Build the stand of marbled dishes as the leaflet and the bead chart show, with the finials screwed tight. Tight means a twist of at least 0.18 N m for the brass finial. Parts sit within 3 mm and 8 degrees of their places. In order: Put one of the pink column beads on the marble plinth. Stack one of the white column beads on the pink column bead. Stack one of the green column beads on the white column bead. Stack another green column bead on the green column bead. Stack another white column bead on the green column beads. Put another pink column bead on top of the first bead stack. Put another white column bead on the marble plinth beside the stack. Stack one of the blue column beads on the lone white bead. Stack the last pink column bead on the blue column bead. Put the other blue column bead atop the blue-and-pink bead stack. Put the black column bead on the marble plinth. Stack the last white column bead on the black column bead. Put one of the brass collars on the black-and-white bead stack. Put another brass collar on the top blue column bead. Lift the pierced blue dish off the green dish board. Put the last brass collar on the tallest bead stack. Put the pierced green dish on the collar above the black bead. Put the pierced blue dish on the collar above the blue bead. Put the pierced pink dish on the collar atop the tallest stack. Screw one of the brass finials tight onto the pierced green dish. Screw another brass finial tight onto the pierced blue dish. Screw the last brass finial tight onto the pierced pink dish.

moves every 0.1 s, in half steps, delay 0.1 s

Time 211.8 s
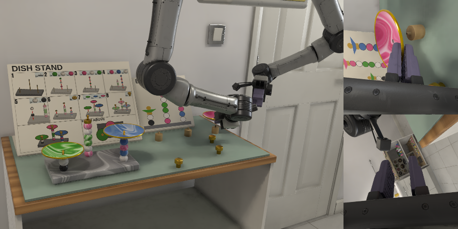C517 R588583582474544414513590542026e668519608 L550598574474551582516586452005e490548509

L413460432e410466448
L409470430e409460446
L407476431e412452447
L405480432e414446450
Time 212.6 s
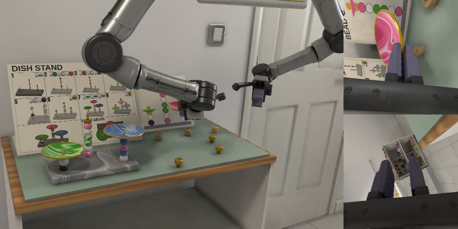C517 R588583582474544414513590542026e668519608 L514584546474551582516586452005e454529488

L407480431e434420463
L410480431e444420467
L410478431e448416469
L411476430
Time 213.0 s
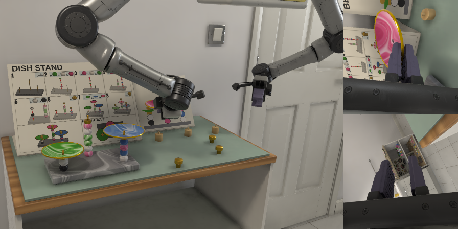C517 R588583582474544414513590541026e668519608 L495580532474550582516586452005e440513480

L409476430
L409478430
L409476430
L410476429
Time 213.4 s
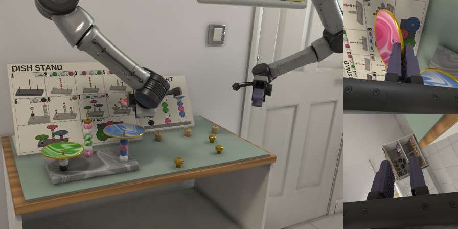C517 R588583582474544414513590541026e668519608 L476575517474550582516586452005e431494474

L409476430
L408480433
L413490437
L424502444
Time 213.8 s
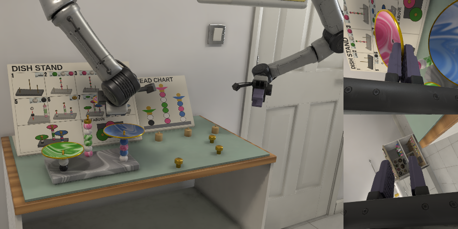C517 R588583582474544414513590541026e668519608 L457570502475550583516586452005e426479472

L449514461
L473520479
L491516494
hold
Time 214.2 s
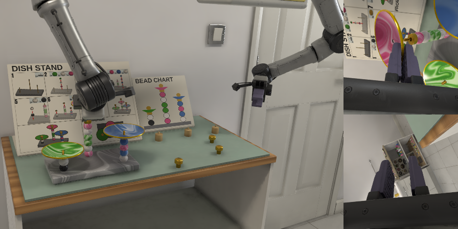C517 R588583582474544414513590541026e668519608 L446572494475550583516586452005e426476471

hold
hold
L503508501496500498500
L503516501493500497500
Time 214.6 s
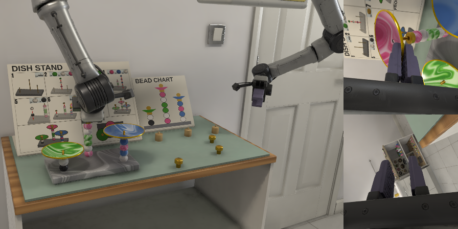C517 R588583582474544414513590542026e668519608 L446573493474550582516586452005e426477471

L501518502
L501516502497500499500
L500516500
L500516500
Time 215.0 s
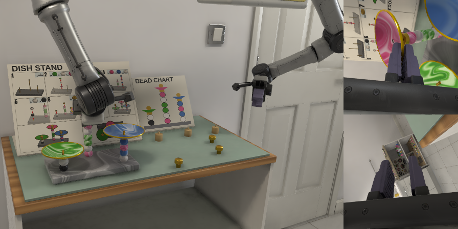C517 R588583582474544414513590542026e668519608 L446576494475553581517585449005e426478471

L500514500
L500510500
L500506500
hold
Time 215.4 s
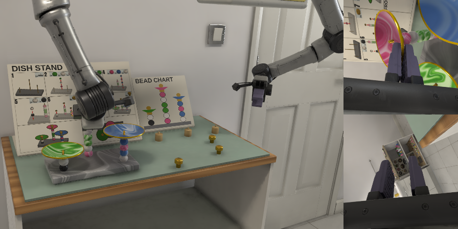C517 R588583582474544414513590542026e668519608 L446579494475554581517584449005e427481472

hold
hold
L500500500502500499522
hold
L500500500500500500500
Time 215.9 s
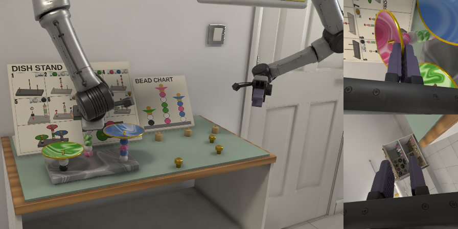C517 R588583582474544414513590542026e668519608 L446580494475553581518585450005e427481472

hold
hold
hold
hold
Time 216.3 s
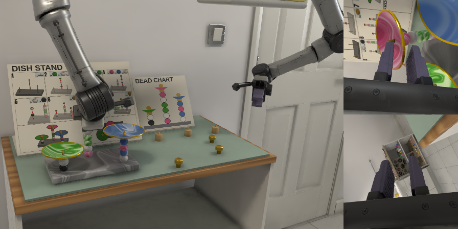C517 R588583582474544414513590541026e668519608 L446580494475553581518585450027e427481472

hold
L501496494
L504490483
L510482475499498498500
L517472471498496497500
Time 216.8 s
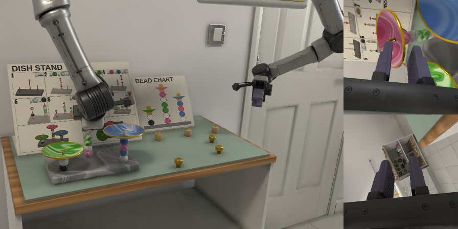C517 R588583582474544414513590542026e668519608 L446579493475553581518585450027e427481471

L524462478493490493516
L530454491489482486500
L537456503487476482500
L541470509487476482500
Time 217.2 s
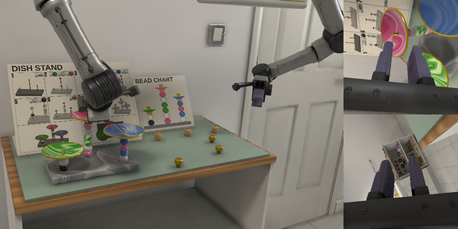C517 R588583582474544414513590541026e668519608 L451571488472559576526581447027e426474470

L545488512487478482500
L550504511486478481500
L555518513486476481500
L562526516484474479500
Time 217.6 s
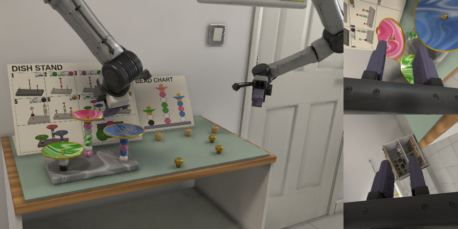C517 R588583582474544414513590541026e668519608 L460568490469570564545571446043e425472470

L567530517484472479500e510554508
L568530514484472479500
L567530517484472479500
L568526514482472478500
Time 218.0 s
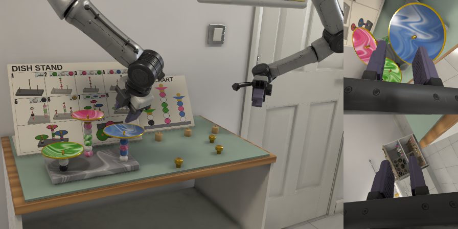C517 R588583582474544414513590542026e668519608 L473574493469581550565556450043e427482471

L568526514483474480500
L565528513484474479500
L560528512484472479500
L551528510484472479500
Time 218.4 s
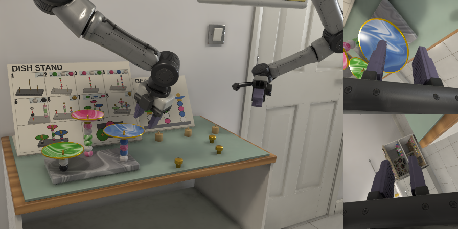C517 R588583582474544414513590542026e668519608 L487579496473590534582540458043e432494472

L548530508484474479500
L546534509486476481500
L549542510484476482500
L554552511483476480500e527556523
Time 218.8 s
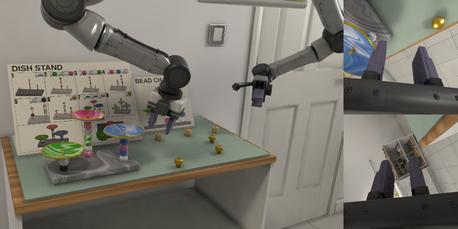C517 R588583582474544414513590542026e668519608 L498586498482596519593523472043e436503474

L554558511484474479500e526554526
L549560510484474479500
L538552507487476482500
L525538506490482488500
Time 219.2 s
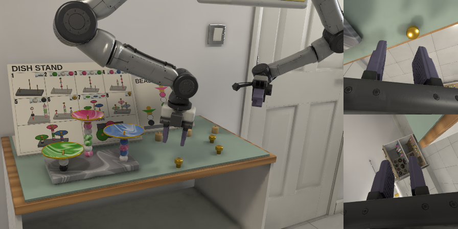C517 R588583582474544414513590542026e668519608 L509598500494600506599507488043e442514479

L514520503493490493500
L504508502497496495500
hold
hold
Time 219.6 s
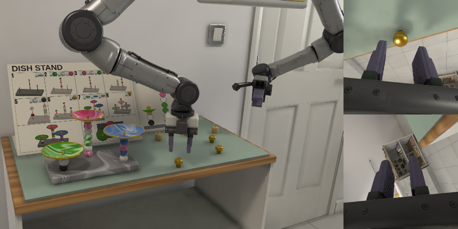C517 R588583582474544414513590542026e668519608 L512603501500600500600500497043e444517481

hold
L500510500
L499522498
L500536500
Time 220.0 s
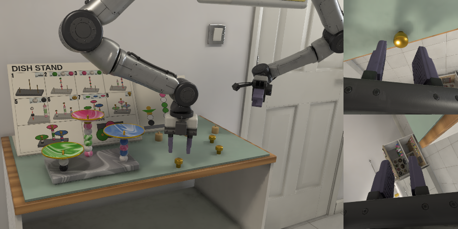C517 R588583582474544414513590541026e668519608 L512604501501600500600499497043e444517481

L500546500
L498542501
L500528500
L498512501
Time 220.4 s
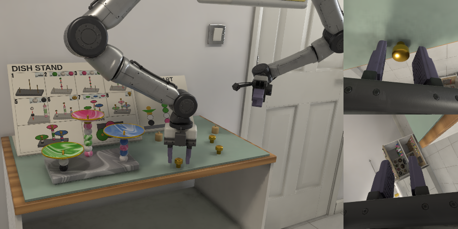C517 R588583582474544414513590542026e668519608 L512613501501600500600499497043e447521482

L500504500
hold
L500500500500500500460
L500500500500500500460
L500500500500500500460
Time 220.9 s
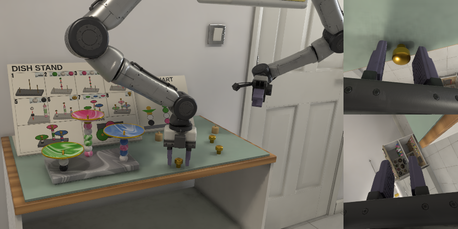C517 R588583582474544414513590542026e668519608 L512614501501600500600499497043e447521482

L500500500500500500460
hold
hold
L500498500
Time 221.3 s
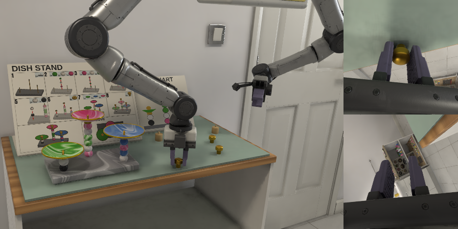C517 R588583582474544414513590541026e668519608 L512614501501600500600499497025e447521482

L500488500e493498504
L496474498e487488501
L482454495500492500500
L466434488500482500500
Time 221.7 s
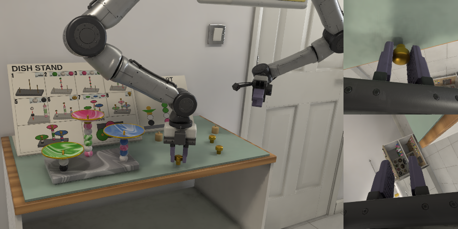C517 R588583582474544414513590542026e668519608 L511610501501600500600499497025e446520483

L454420484500474500500
L447412484500472500500
L444408483500472500500
L442410482501472502500
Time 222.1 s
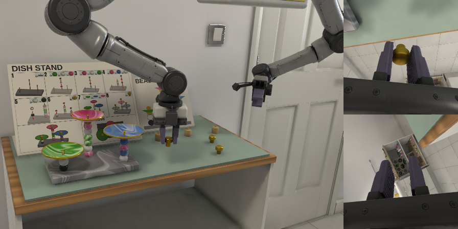C517 R588583582474544414513590541026e668519608 L502593498501600500599499515025e437507476

L438416480501470502500
L430426475500470500500
L415444473500470500500
L404462471500470500500
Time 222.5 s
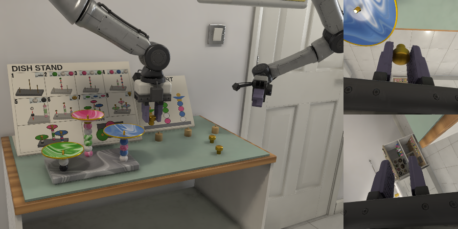C517 R588583582473544414513590541026e668519608 L488576493500600500593500536025e428484472

L396478470500470500500
L394486470500470500500
L394492470500470500500
L397494468500472500500
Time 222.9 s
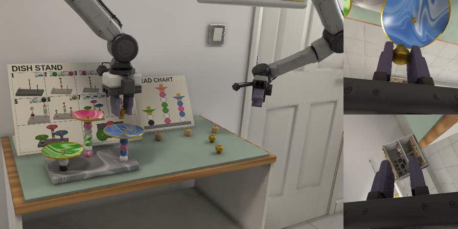C517 R588583582474544414513590541026e668519608 L467572487500600500583500555025e422461473

L402502467500470500500
L407512469500468500500
L414532472500468500500
L421550472498472501500
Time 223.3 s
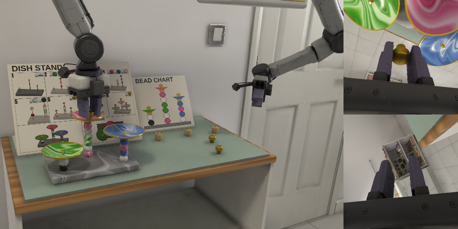C517 R588583582474544414513590541026e668519608 L446573480501600501569499572025e422450474

L437562478498476501500
L450564484501480502500
L468550490501484502500
L480532494498490501500
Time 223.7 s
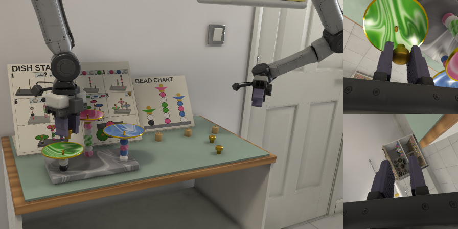C517 R588583582474544414513590542026e668519608 L434586476500600501556499583025e422458473

L491512496
L499504498500498500500
hold
hold
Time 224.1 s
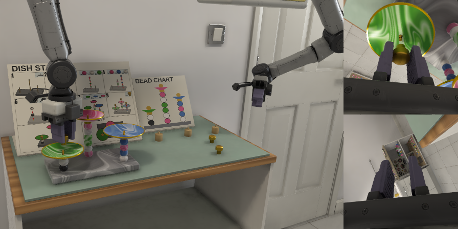C517 R588583582474544414513590542026e668519608 L432589475500600500553500585025e422462473

L497510499
L497520499
L498526501
L500522500
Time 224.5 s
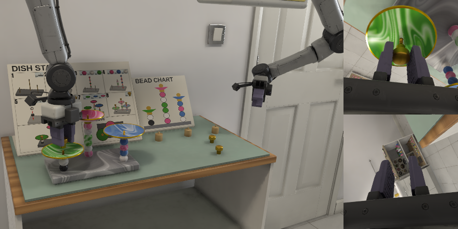C517 R588583582474544414513590542026e668519608 L432592475500600500553500585025e422464473

L500518500
L500514500
hold
hold
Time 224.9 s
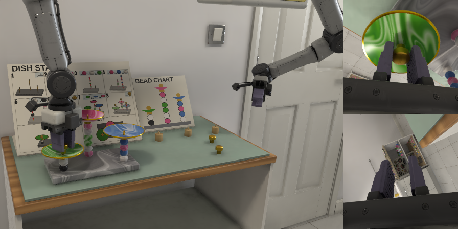C517 R588583582474544414513590542026e668519608 L432595475500600500553500585025e423468474

L500500500
hold
L500500500500508500500
L499500498500544500500
L499500498500582500500
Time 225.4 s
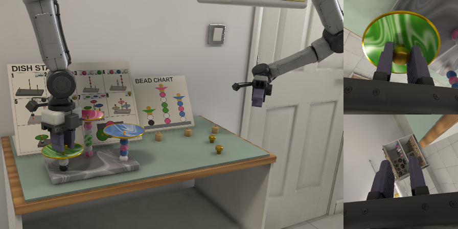C517 R588583582474544414513590541026e668519608 L432595475500600500557500582025e423468474

L499500498500602500500
L498500497500606500500
L498500497500606500500
L496500498500606500500
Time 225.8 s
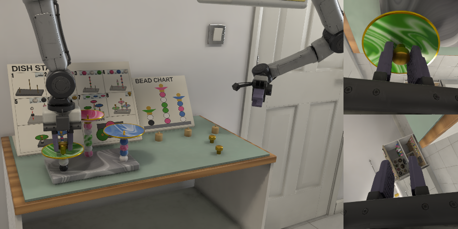C517 R588583582474544414513590542026e668519608 L432595475500600500597500524025e423468474

L496500498500608500500
L496500498500608500500
L496500498498608501500
L496502498498606501500
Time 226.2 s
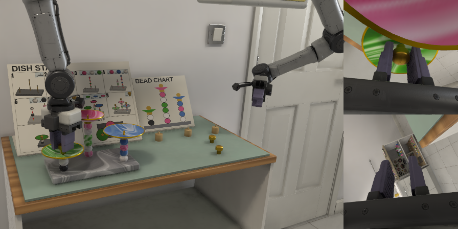C517 R588583582474544414513590542026e668519608 L431595475501600500586500449025e423468474

L496502498498606501500
L496502498500608500500
L497502499500608500500
L497502499498606501500
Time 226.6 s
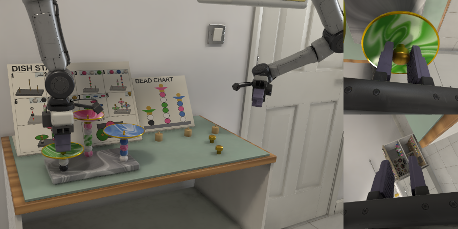C517 R588583582474544414513590542026e668519608 L431595476501600500526500404025e422468474

L497502499499606503500
L497502499501608502500
L497502499500608500500
L497502499498606501500
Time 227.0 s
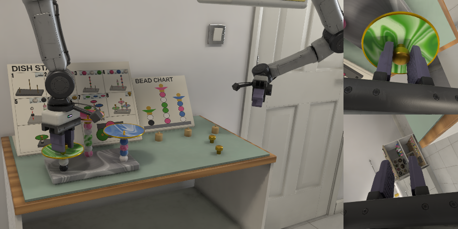C517 R588583582474544414513590542026e668519608 L432595476500600500452500412025e422468474

L497502499500608500500
L497502499500608500500
L497502499501608502500e495506510
L497502499501608502500
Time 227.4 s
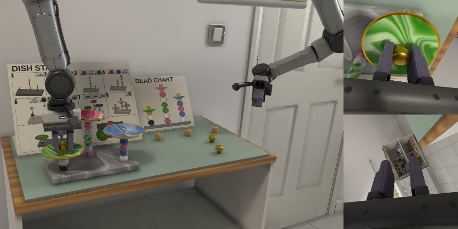C517 R588583582474544414513590542026e668519608 L432595476500600500405500470025e422468475

L497502499500614500500
L497502499498614501500
L497502499499608503500
L497502499500600500515e502502499
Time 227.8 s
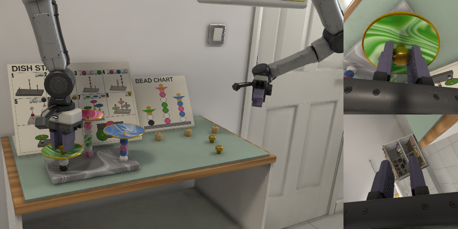C517 R588583582474544414513590542026e668519608 L432595476500600500411500546025e421468476

L497502499500566500508
L497502499501532502500
hold
hold
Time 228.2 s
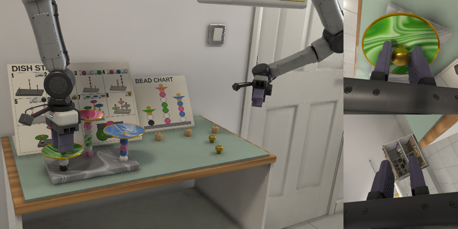C517 R588583582474544414513590541026e668519608 L432596475500600501437499578033e422468476

hold
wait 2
L500500500500458500500
L500500500500414500500
L500500500499394498500
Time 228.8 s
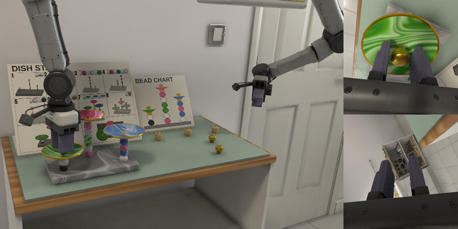C517 R588583582474544414513590542026e668519608 L432596475499600501429499571033e422468476

L500500500499394498500
L500500500500394500500
L499500498500394500500
L500500500500394500500
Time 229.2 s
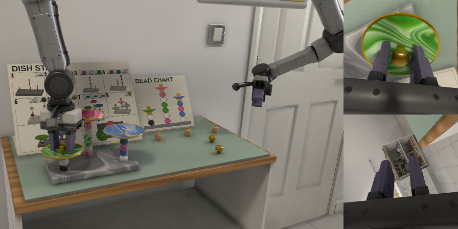C517 R588583582474544414513590542026e668519608 L432596476500600500400500502033e422468475

L498500501500394500500
L500500500500394500500
L500498500500394500500
L500498500500394500500
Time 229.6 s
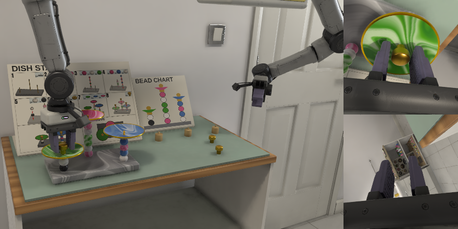C517 R588583582474544414513590542026e668519608 L432596476500600500426500432033e422468475

L500498500500394500500
L500500500500394500500
L500500500500394500500
L500500500500394500500
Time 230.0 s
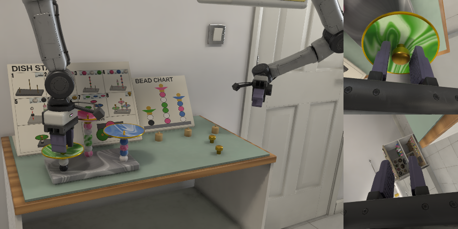C517 R588583582474544414513590541026e668519608 L432595476500600500494500400033e422468474

L499500498500394500500
L499500498500394500500
L500500500500392500500
L500500500500394500500
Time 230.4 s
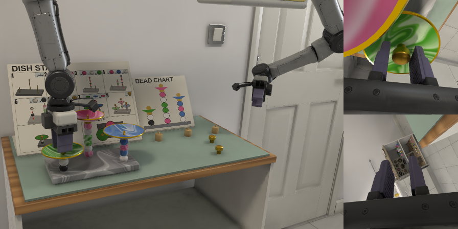C517 R588583582474544414513590541026e668519608 L431595476500600500565500424033e422468474

L500498500500394500500
L500498500500394500500
L498498501500394500500
L498500501502394499500
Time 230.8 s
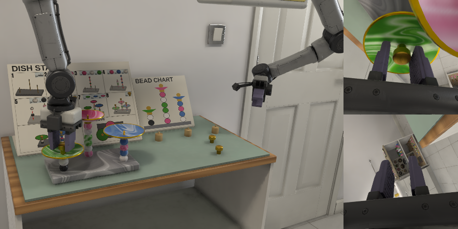C517 R588583582474544414513590541026e668519608 L431595475500600500599500490033e423468474

L500500500502394499500
L502500499499394498500
L502500499499392498500
L500500500500394500500
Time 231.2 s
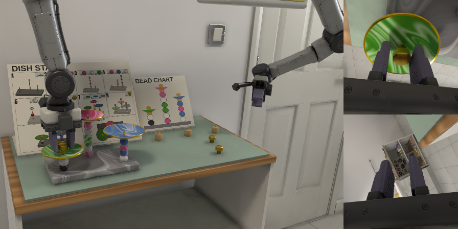C517 R588583582474544414513590541026e668519608 L431595475500600500579500562033e423468473

L499500498500400500467
L500500500500432500500
L500500500500470500500
L500500500500492500500
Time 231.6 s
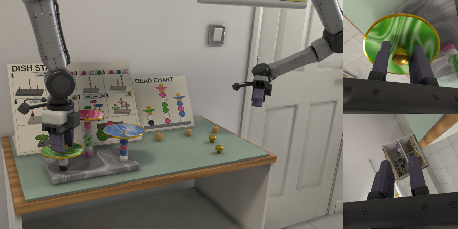C517 R588583582474544414513590542026e668519608 L431595475500600500524500597033e423468473

hold
hold
hold
hold
L499500498500546500500
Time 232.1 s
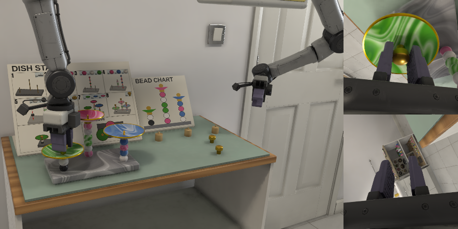C517 R588583582474544414513590542026e668519608 L431595475500600501520499598025e423468473

L499500498500592500500
L500500500500612500500
L499500498500614500500
L501500497501614502500
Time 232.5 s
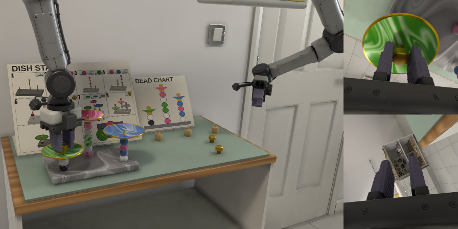C517 R588583582474544414513590542026e668519608 L431595476500600501573499569025e423468473

L501500497501614502500
L501500497500616500500
L499500498498616501500
L498500497498614501500
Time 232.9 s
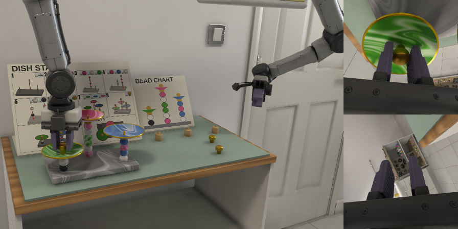C517 R588583582474544414513590542026e668519608 L431595476501600501600499493025e423468473

L500500496498614501500
L498500497500614500500
L498500497500614500500
L498502497501614502500
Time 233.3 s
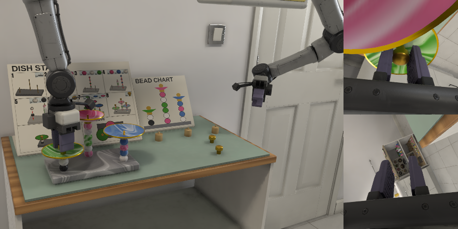C517 R588583582474544414513590542026e668519608 L432595476501600500564499423025e423468474

L498502497499614503500
L498502497499616503500
L497500495500616500500
L498500497500616500500
